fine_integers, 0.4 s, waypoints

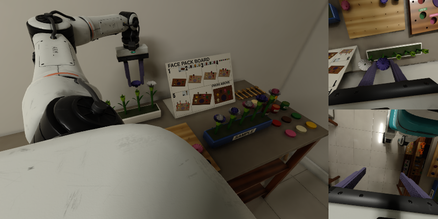R 331 -170 373, 0 0 -100, 0 100 0, 128. L 218 754 225, 0 0 -100, -100 0 0, 49. Base. Head 69 39. Camera 101 80 603, 28 72 -63, 93 -36 0
33143,-16953,37251,2,31412,25,12800,21796,75431,22469,-22230,22170,39,4873,0,0,0,12013,6803

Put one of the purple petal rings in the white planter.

33142,-16949,37247,0,31413,19,12800,21822,75421,22008,-22235,22161,35,3873,-1,1,0,12011,6803
